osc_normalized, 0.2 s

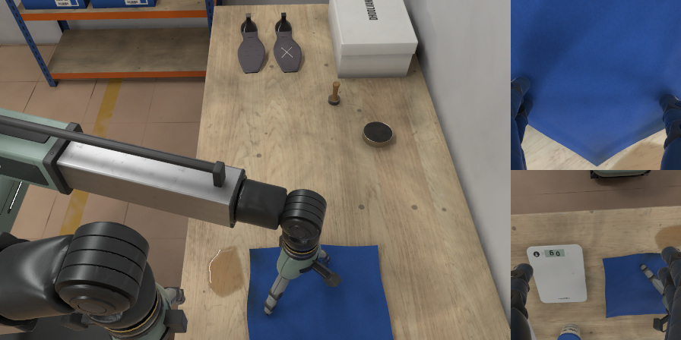R 521 -201 257, 0 0 -100, 0 100 0, 126, tips 0 -75 146, 12 74 147, -12 74 147. L 707 -3 22, 0 0 -100, -70 -71 0, 126, tips 0 75 145, 12 -74 147, -12 -74 147. Camera 655 -358 829, -3 62 -79, 100 1 -3

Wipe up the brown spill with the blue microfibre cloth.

[0.000, 0.000, 0.000, 0.000, 0.000, 0.000, -1.00, 0.000, 0.000, 0.000, 0.000, 0.000, 0.000, 0.000, 0.000, 0.000, 0.001, -0.001, -0.016, 0.000, 0.000, 0.000, -1.00, 0.000, 0.000, 0.000, 0.000, 0.000, 0.000, 0.000, 0.000, 0.000]
